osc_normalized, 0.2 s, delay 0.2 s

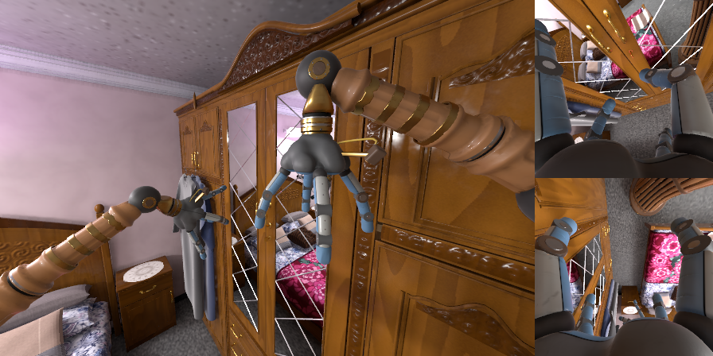R 495 -52 1867, 0 0 -100, 0 100 0, 195, tips 0 -110 179, 109 0 179, 0 109 179, -109 0 179. L 826 280 1724, 70 -50 -51, -50 -85 15, 68, tips 0 50 179, 140 0 163, 0 -38 179, -141 0 162. Camera 128 10 2020, 98 8 -16, 9 -100 0

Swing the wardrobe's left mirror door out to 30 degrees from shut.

[0.000, 0.000, 0.000, 0.000, 0.000, 0.000, -1.00, 0.000, 0.000, 0.000, 0.000, 0.000, 0.000, 0.000, 0.000, 0.000, 0.000, 0.000, 0.000, 0.271, -0.086, -0.077, -0.061, -0.160, -0.073, 0.52, 0.000, 0.011, -0.001, 0.000, 0.000, 0.000, 0.000, 0.026, -0.007, 0.000, 0.000, 0.000]
